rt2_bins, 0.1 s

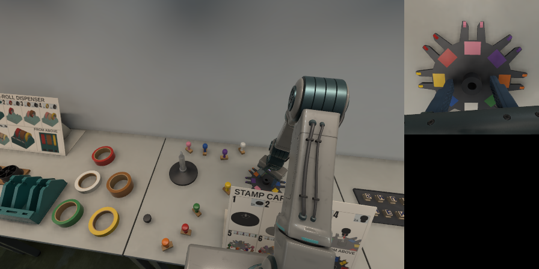R 516 -79 25, 0 0 -100, 64 76 0, 58. Base. Camera 4 160 813, 70 8 -71, 12 -99 0

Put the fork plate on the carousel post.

0 128 128 127 128 128 128 120 128 128 128
